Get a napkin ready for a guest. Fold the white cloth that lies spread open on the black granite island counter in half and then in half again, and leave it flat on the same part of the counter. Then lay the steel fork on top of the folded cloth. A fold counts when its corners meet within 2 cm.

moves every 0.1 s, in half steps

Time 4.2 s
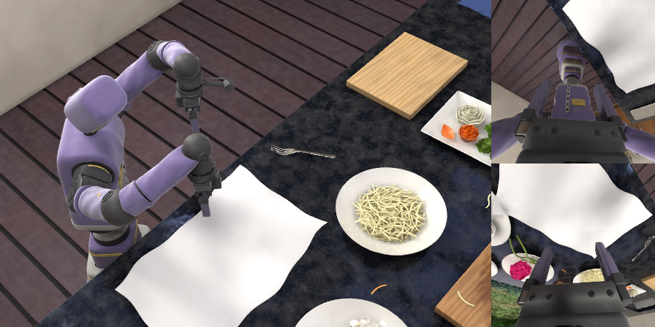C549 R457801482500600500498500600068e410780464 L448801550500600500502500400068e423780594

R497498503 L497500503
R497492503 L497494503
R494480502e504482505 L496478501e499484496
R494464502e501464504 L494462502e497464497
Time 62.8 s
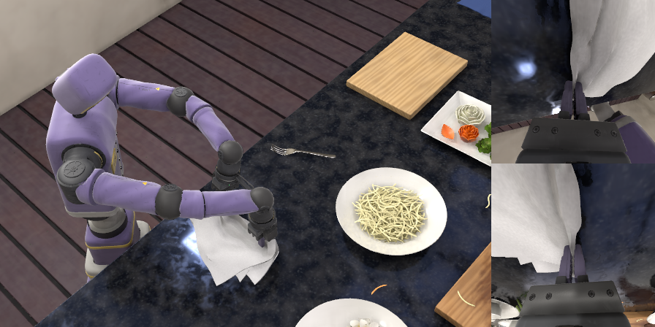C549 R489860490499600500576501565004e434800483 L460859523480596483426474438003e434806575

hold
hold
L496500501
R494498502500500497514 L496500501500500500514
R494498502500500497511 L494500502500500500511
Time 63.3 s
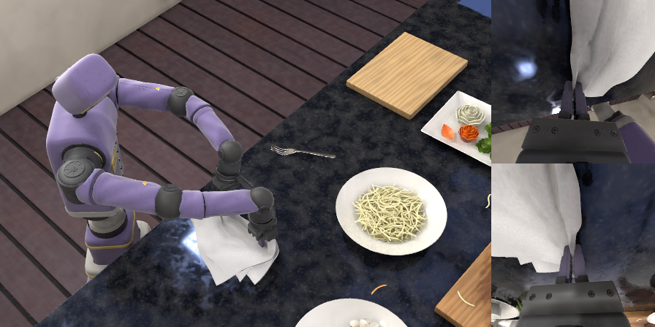C549 R489860490500600500576500564004e434800482 L460859524480596483426474438003e434806575

hold
hold
R493498504500500500518 L496496501500500500515
R497494505 L499494506
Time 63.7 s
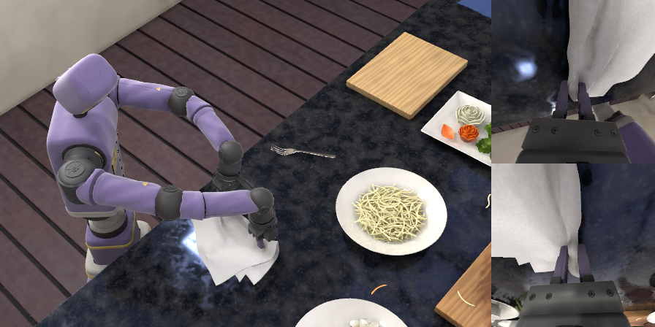C549 R489860490500600500576500565015e434800482 L461860524480596483426474438014e434806575

R505490512500500500530 L506492513499500498530
R506482516 L511484517
R506474516499500498520 L514476517500500500518
R500462510 L511464517
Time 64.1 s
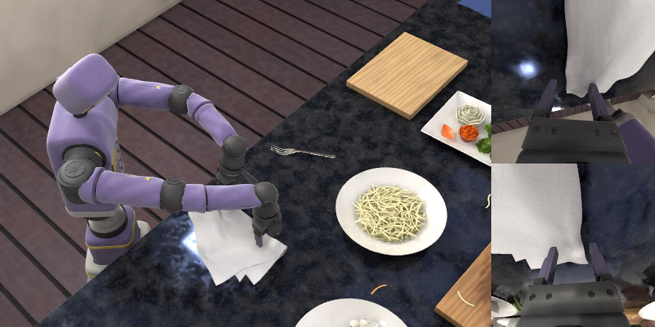C549 R492857492500600500576500565050e435801489 L464856526480596483426474438050e434805575

R494450505500500500500 L509454514
R487434503500502500500 L503442510502502499500
R483422501500506500500 L494436505500508497500
R468434490500518500500 L480454501499526496500
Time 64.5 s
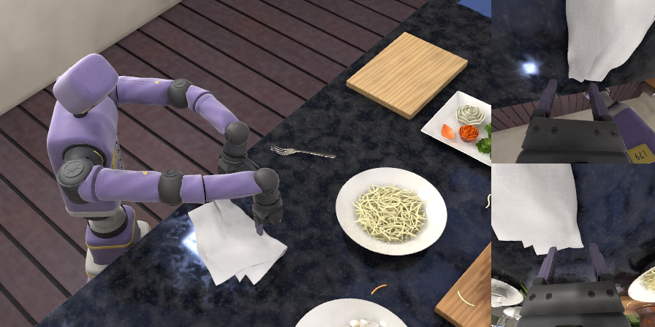C549 R493843492500600500578500563050e435794489 L466844528481597483424475440050e434798576

R451458481498534501500 L472480500498544494503
R441474473498544501500 L468492496496554493500
R441482473500546500500 L466496497498558491497e499492498
R444486476500546500500 L466496497498560491500
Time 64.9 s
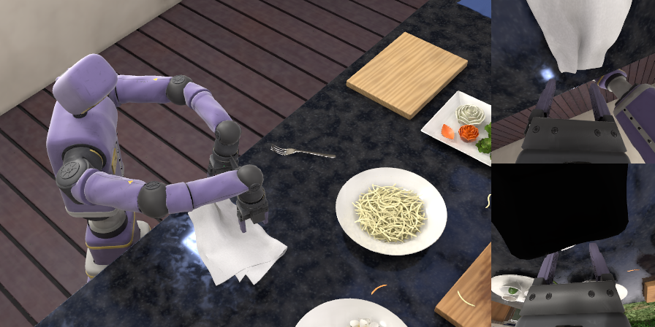C549 R482836487500600499593500537050e427785472 L460842527481598490406479474053e434796577

R446488475500546500500 L467496498498560491493
R446488475501546502500 L469498497498558491500
R446488475501546502500 L468498496497558490500
R444488473500546503500e465490467 L468502496495558491500
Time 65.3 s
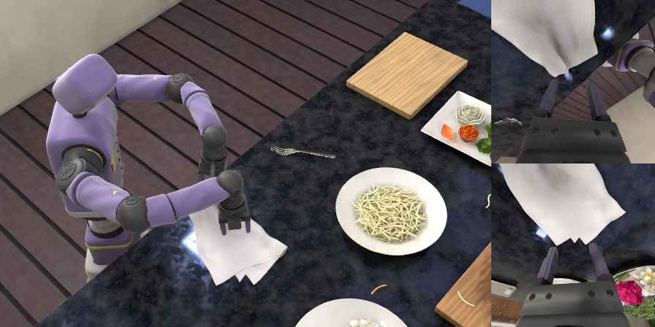C549 R471833481501600500600499503050e418783460 L453841525485599496403486520046e434796578

R447488474498546501500 L469504497496558493500
R447486474500546500500 L469508497498558491503
R447486474501546502500 L469514494498558491500e499500496
R447488474500546503500 L469520494498558491500
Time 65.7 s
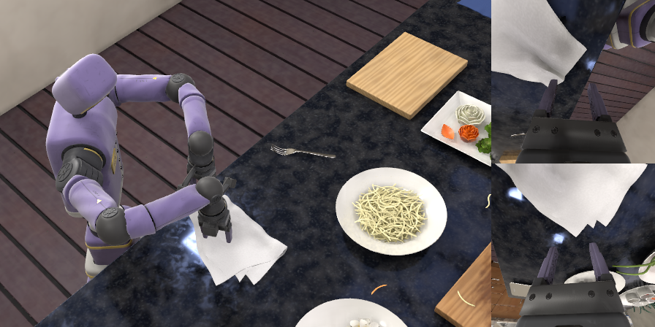C549 R460830475500600500595500468050e408782452 L447844524491600500421493561049e434796578

R448490475498546501500 L471524496498558491495
R451492478498542501500 L473524496496552493500
R456494482500538500500 L476524496496546493500
R464494485501530502500 L480520498498538494500
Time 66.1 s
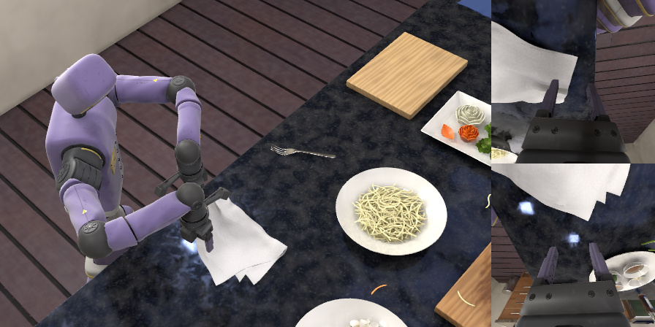C549 R450828470501600500580499440050e398785446 L441849522497600500452499588044e434799578

R471496487500524503500 L483516498499530496500
R481498492498516501500 L489510499500518497500
hold
L497500503
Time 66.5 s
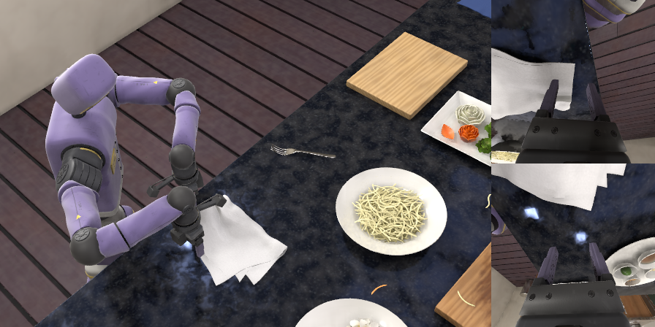C549 R446828467500600500572500431050e395787445 L439852521500600501466499594044e434800577

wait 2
L497498503
hold
L498498501
hold
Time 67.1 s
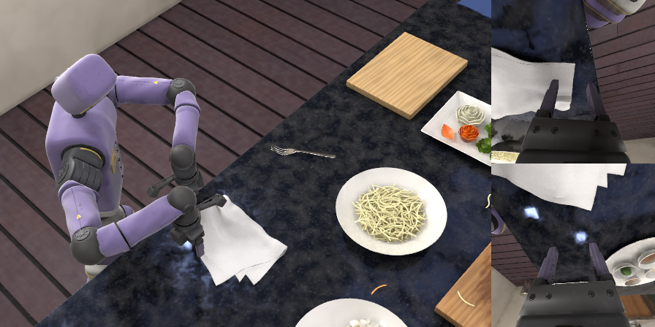C549 R446828467500600500572500431050e395787445 L439852521499600500465499594044e434800577

hold
L500524503
L503550503499498498500
L501550504500496500500
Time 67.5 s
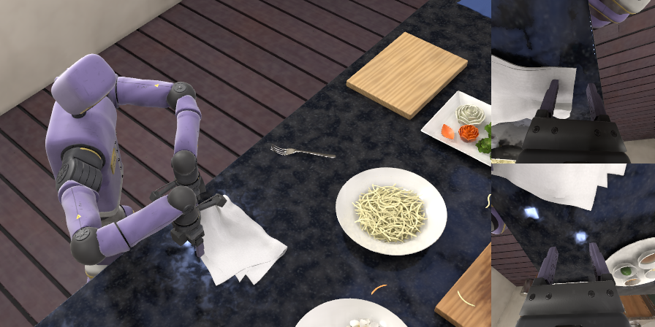C549 R446828467500600500572500431050e395787445 L440859521500600500464500593044e434803577

L500538503500496500492
L500522500
L500506497499500498483
L502500496
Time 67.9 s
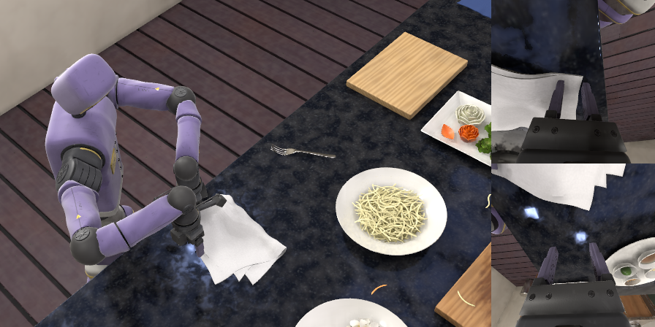C549 R446828467500600500572500431050e395787445 L441863521500600500463500593027e434806576

L502500496500500500491
L499500496
L499500496500500500491
L501500494
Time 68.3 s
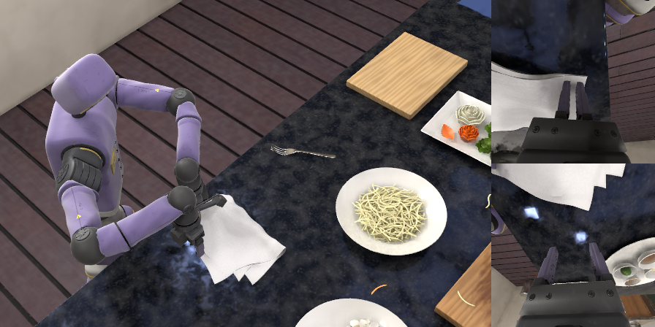C549 R446828467500600500572500431050e395787445 L441863519500600500463500593009e434806575

L500500497500500500495
L500500497
L499500496
L501500494
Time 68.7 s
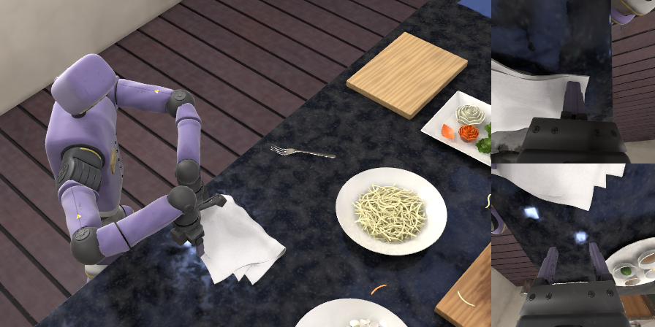C549 R446828467500600500572500431050e395787445 L442863518500600500463500593000e433807573

L501500494
L500498497
L499492498
L498476501
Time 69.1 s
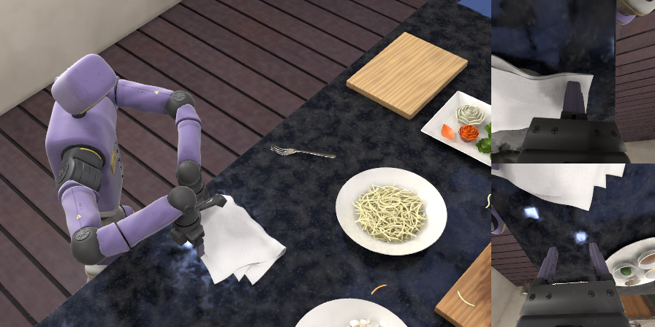C549 R446828467499600500572500431050e395787445 L442862517500600500463500593000e433806572

L501464504
L498474504
hold
hold
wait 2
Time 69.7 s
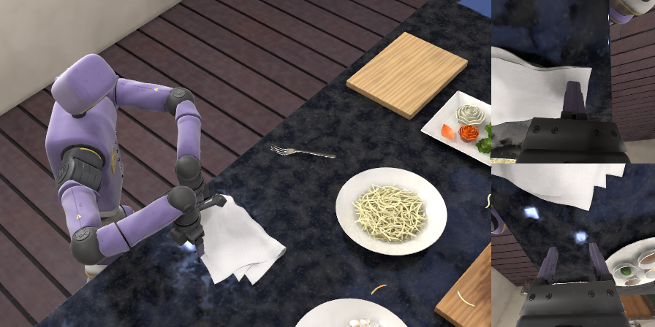C549 R446828467500600500572500431050e395787445 L443857517500600500463500593000e434804572

L498500510497490500536e502496506
L496504514496480498540
L496508511496484498540
L497514505500494500540
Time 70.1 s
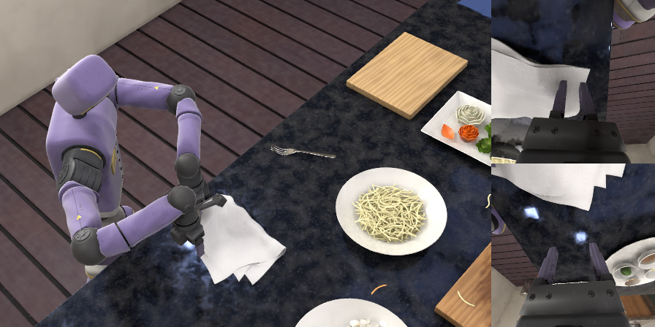C549 R446828467500600500572500431050e395788445 L443859518501600498454502589026e434804575

L497518503500500500530
L497516503
L497512503
L497510503500500500493
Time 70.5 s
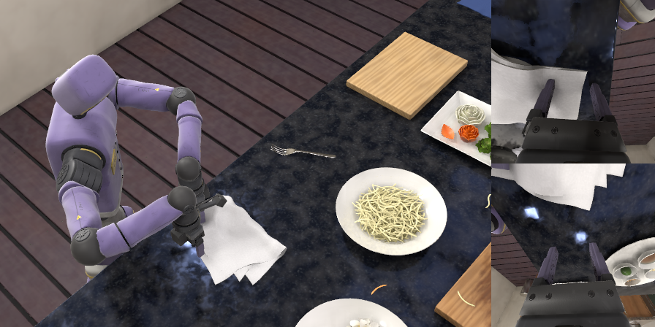C549 R446828467500600500572500431050e395788445 L443862519501600498454502589056e434806575

L497508500
L500504497500500500489
L500502497
L500502497501500502490
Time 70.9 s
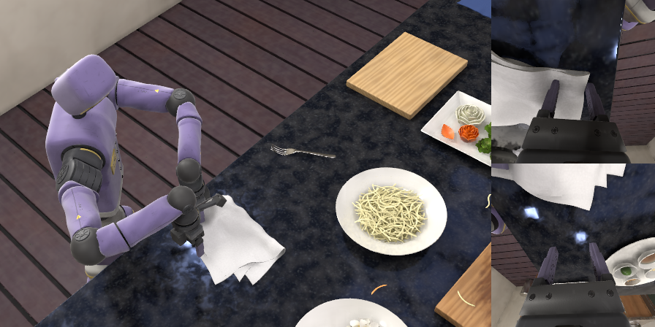C549 R446828467500600500572500431050e395788445 L443863518501600497454503589042e434806574

L502502496501500502490
L500502497502500499494
L500504497
L500504497500500500492
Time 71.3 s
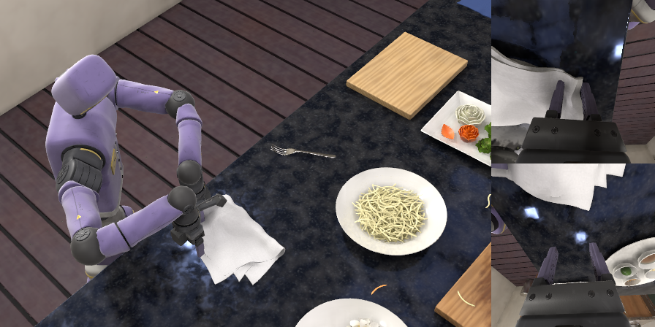C549 R446828467500600500572500431050e395788445 L444863516501600498454502589026e433806572

L500502497
L500504497501500502491
L501504494
L500504497500500500495
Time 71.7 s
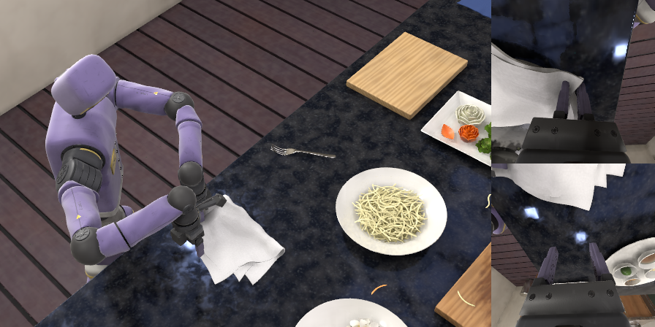C549 R446828467500600500572500431050e395788445 L444863515501600498454502589012e433807570

L500504497
L500504497
L502504496
L501504494
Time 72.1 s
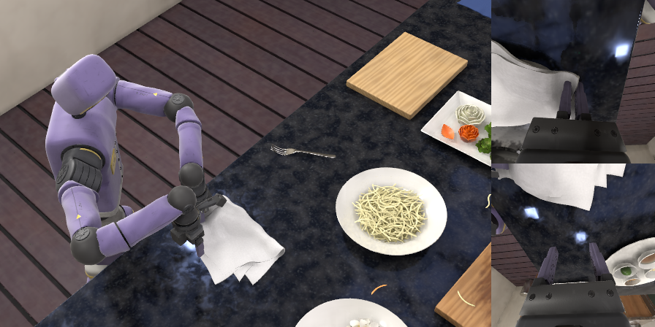C549 R446828467500600500572500431050e395788445 L445863514501600498454502589006e433807569

L501504494
L500502497
L499498498
L498492501
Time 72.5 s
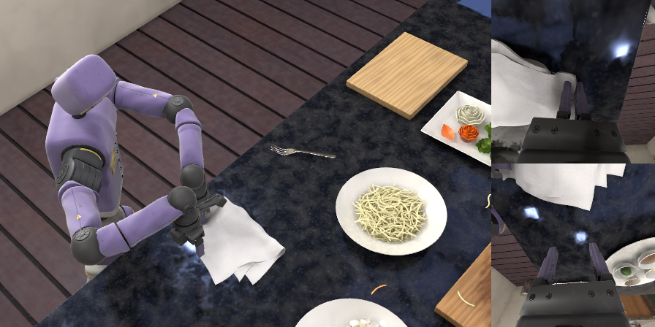C549 R446828467499600500572500431050e395788445 L446863512501600498454502589006e432807568

L500474503500500500495
L498460504
L498472504
hold
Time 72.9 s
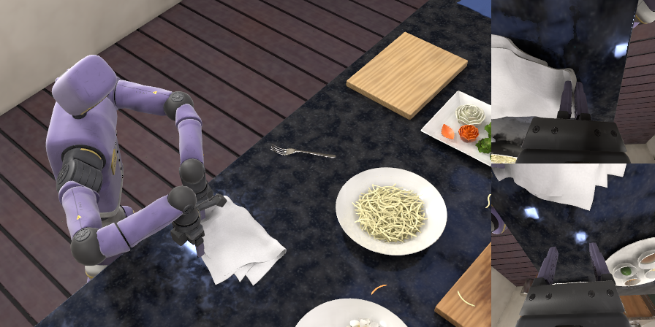C549 R446828467500600500572500431050e395788445 L446857513501600498454502589005e433804568

hold
hold
hold
hold
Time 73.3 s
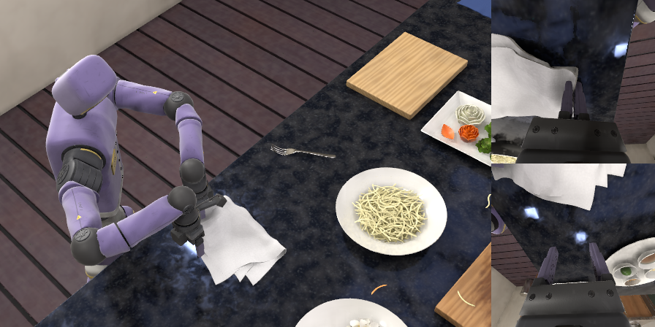C549 R446828467500600500572500431050e395788445 L446857512501600498454502589002e433804568

L502482506500480500500
L505464509501460502500
L509454511501448502500
L513452513501440502500e501470494
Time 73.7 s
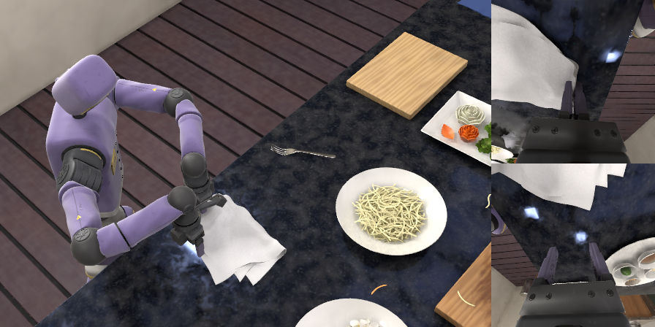C549 R446828467500600500572500431050e395788445 L448850514500600499433501574002e433801569

L516456516501436502500
L516462516501436502500
L518468516501436502500
L521472516502436499500
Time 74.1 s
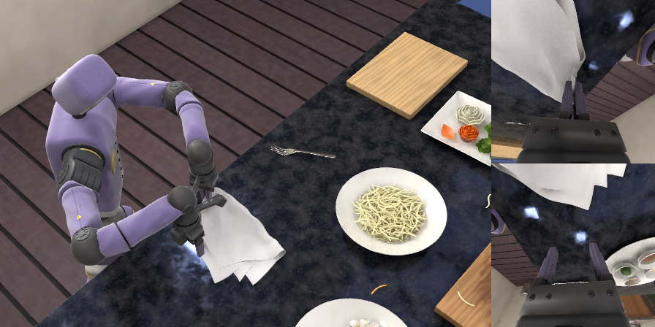C549 R446828467500600500572500431050e395788445 L452842516499600499405499533002e433795570

L524476516502438499500
L525478518500438500500
L527480520500436500500
L528482521500436500500
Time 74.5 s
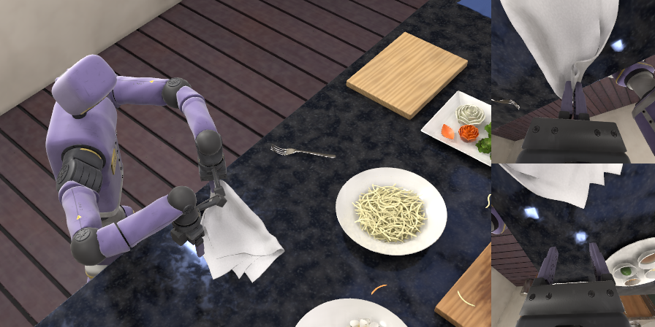C549 R446828467500600500572500431050e395788445 L459837520499600500401499484002e433793571

L529484523500438497500e498486491
L529488523500436497500
L525492524500436500500
L522494526500438500500
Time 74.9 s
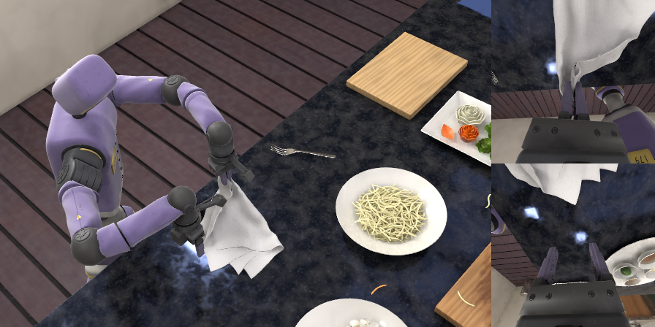C549 R446828467500600500572500431050e395788445 L466835524500600500421500438002e433791571

L521500529500438500500
L520504530500436500500
L518508534502436499500
L518510537502436499500
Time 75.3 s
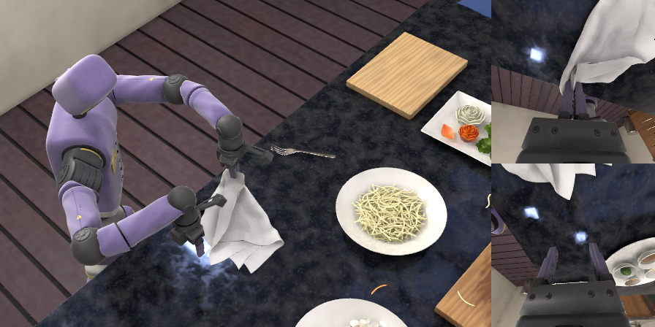C549 R446828467500600500572500431050e395788445 L472835530500600500460500408002e433792573

L515512537500438500500
Re504498502 L513514538499438498500e502504512
L512516539500436497500e501504517
L509516539500436500500e501508514
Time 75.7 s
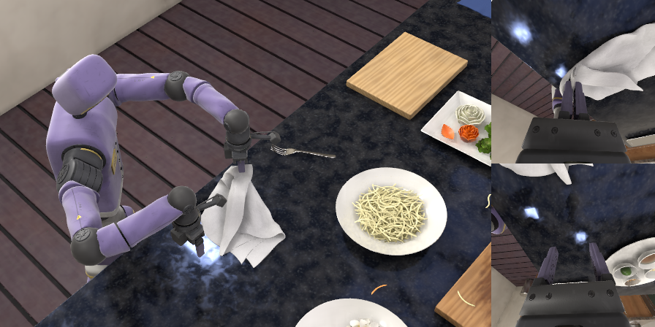C549 R446828467500600500572500431050e395788445 L476839538501600500508500400002e434793578

L508520538500438500500
L506522539500438500500
L504522536500442500500
L501522533500450500500
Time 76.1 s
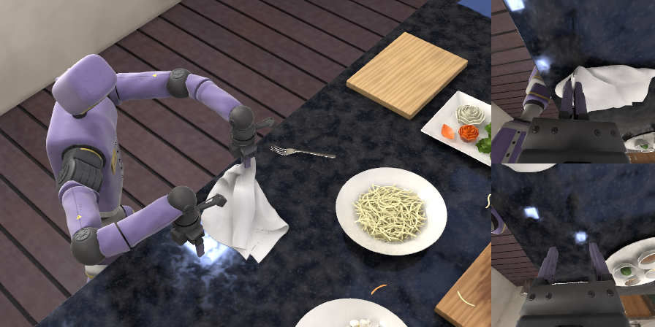C549 R446828467500600500572500431050e395788445 L479844546500600500553500415002e434796583

L499520527502458499500
L499514521502468499500
L497508513500482500500
hold
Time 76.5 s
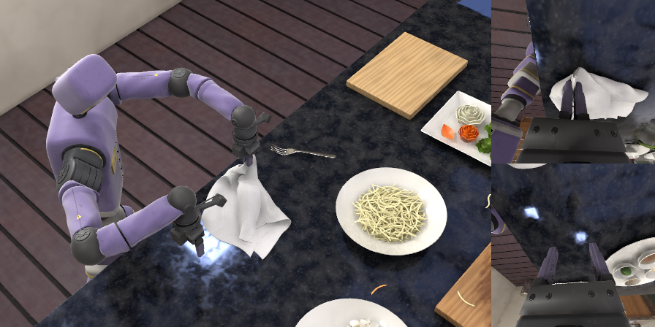C549 R446828467500600500572500431050e395788445 L479848550500600501572500431002e434798585

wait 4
L494498502
hold
hold
R498504533507488496504
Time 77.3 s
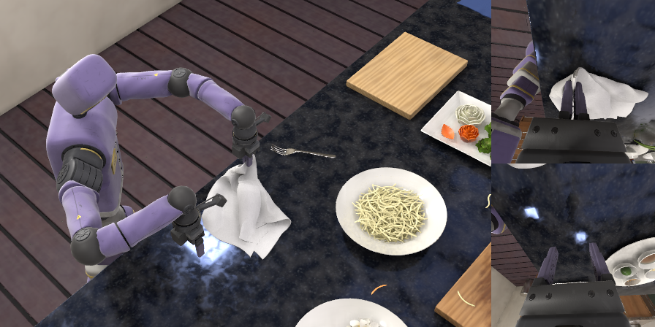C549 R446828468500600501573500432050e395788445 L479847550500600501572500431002e434798586

R500510562516474492509
R501514582522468489500e512492505
R502520594527464488504e522490511
R501526598527464488500
